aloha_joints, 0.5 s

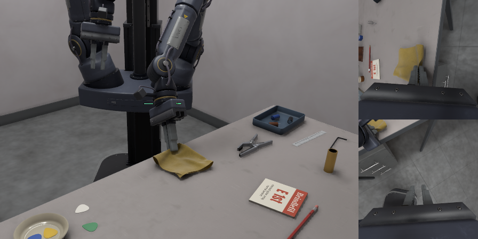R joints -55 21 -24 99 -25 60 22, 446 -62 948, 32 -6 -95, 31 -94 16, 18. L joints -14 45 -7 90 -74 30 18, 645 176 788, 59 19 -79, -57 -60 -57, 3. Torso joints 372. Camera 1516 212 1278, -91 -2 -42, -4 100 3
[-0.249, 0.792, -0.117, 1.578, -1.292, 0.523, 0.308, 0.03, -0.954, 0.361, -0.419, 1.733, -0.434, 1.045, 0.378, 0.16, 0.372]

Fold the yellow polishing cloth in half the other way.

[-0.269, 0.792, -0.127, 1.599, -1.309, 0.522, 0.345, 0.18, -0.954, 0.361, -0.419, 1.733, -0.433, 1.045, 0.378, 0.16, 0.372]
